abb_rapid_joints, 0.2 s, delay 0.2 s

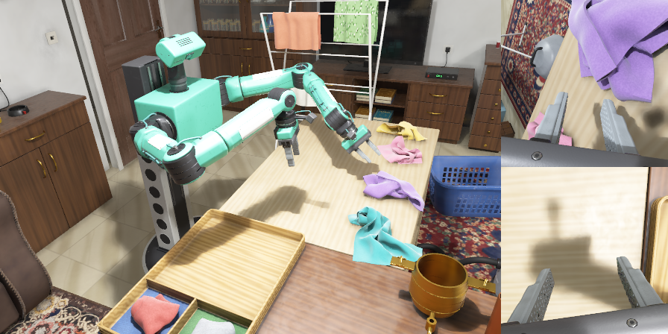R joints 102 34 -80 97 -86 99 -127, 612 -135 1011, 17 3 -98, 18 -98 0, 70. L joints 100 30 -107 84 55 -61 -3, 814 185 890, 71 10 -70, -65 -28 -70, 37. Torso joints 486. Base. Camera 1065 -1219 1668, -43 75 -51, 88 46 -7
T_ROB_R: MoveAbsJ [102.0,34.1,-80.4,97.0,-86.3,98.6,-126.5], vmax, fine, tool0;
T_ROB_R: g_MoveTo 69.7;
T_ROB_L: MoveAbsJ [100.0,30.4,-106.7,84.2,54.8,-61.2,-3.4], vmax, fine, tool0;
T_ROB_L: g_MoveTo 37.0;
Set_torso [486.0];
Set_base [0.0,0.0,0.0];

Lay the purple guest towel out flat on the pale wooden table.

T_ROB_L: MoveAbsJ [97.9,33.1,-108.6,87.4,44.2,-50.7,-8.7], vmax, fine, tool0;
T_ROB_L: g_MoveTo 42.2;
Set_base [0.1,0.0,0.0];
